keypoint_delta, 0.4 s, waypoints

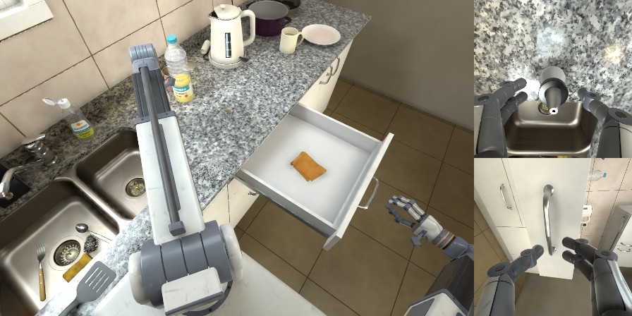R 536 809 366, -60 16 78, -13 -99 10, 27, tips 0 -23 146, 12 22 147, -12 22 146. L -255 660 627, 1 100 -1, 80 -1 -60, 77, tips 0 47 146, 12 -48 147, -12 -48 147. Camera 1634, 0 82 57, 100 0 0

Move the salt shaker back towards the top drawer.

R500500500501505500500496501t500500500i500499500m500501500 L500533500497500502504500497t500501500m500500500
